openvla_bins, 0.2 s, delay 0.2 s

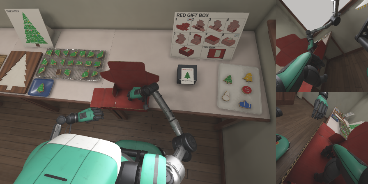R -8 53 1009, 11 36 92, -98 -12 17, 64, tips 15 6 124, 21 85 125, 4 85 125, -13 87 122, -27 89 109. L -248 171 969, 51 22 83, -82 41 40, 25, tips 15 -27 124, 21 -67 126, 4 -67 125, -12 -68 121, -27 -70 109. Base. Camera 1764, -12 -37 -92

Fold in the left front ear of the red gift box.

128 128 128 128 128 128 164 128 128 128 128 128 128 128 128 128 128 128 128 128 128 128 128 128 128 128 128 128 70 128 128 128 128 128 128 128 128 128 128 128 128 128 128 128 128 128 128
